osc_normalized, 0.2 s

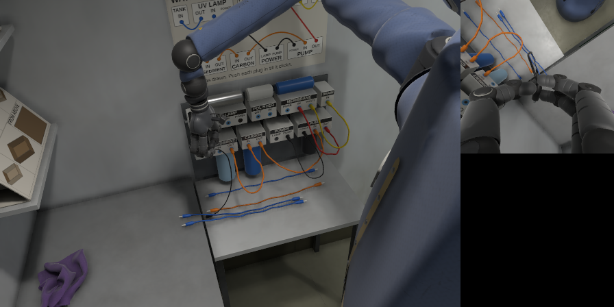R 707 -411 1110, -4 -7 -100, 4 100 -7, 2, tips 0 -13 156, 15 9 159, -15 14 160. Base. Camera 152 473 1883, 38 -70 -61, -91 -41 -9

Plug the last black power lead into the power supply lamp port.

[-0.112, -0.275, -0.155, -0.032, -0.034, -0.354, 1.00, 0.000, 0.000, 0.000, 0.000, 0.000, 0.000, 0.000, 0.000, 0.000, 0.000, 0.000, 0.000]
